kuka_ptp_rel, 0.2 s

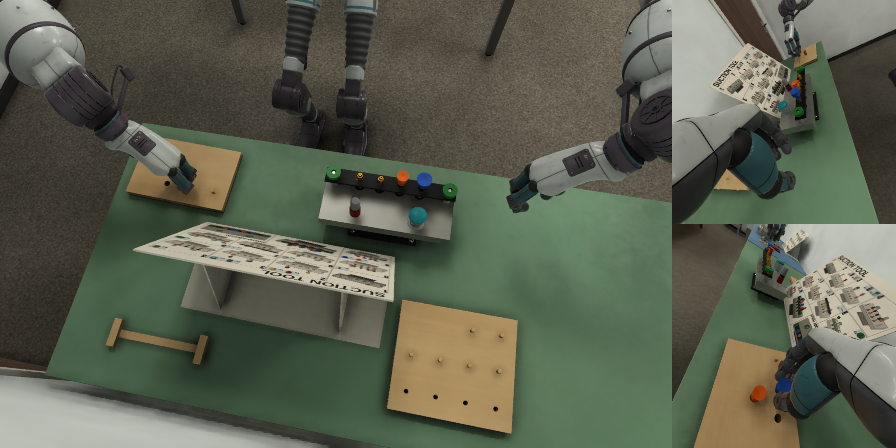R joints 123 64 -88 116 98 -55 -16, 668 -186 860, 0 -1 -100, 42 91 -1, 19, tips 21 38 153, 34 76 155, 9 78 154. L joints -22 94 66 95 124 -78 -58, 631 542 956, 0 0 -100, -42 91 0, 29, tips 21 -33 153, 33 -82 155, 9 -83 154. Torso joints 283. Base. Camera 1054 271 1772, -35 -10 -93, -19 98 -3

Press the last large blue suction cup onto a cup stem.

R: PTP_REL {A1 1.14, A2 -0.15, A3 1.22, A4 0.62, A5 0.70, A6 -1.64, A7 1.28}
R: GRIP(4.1)
L: GRIP(28.7)
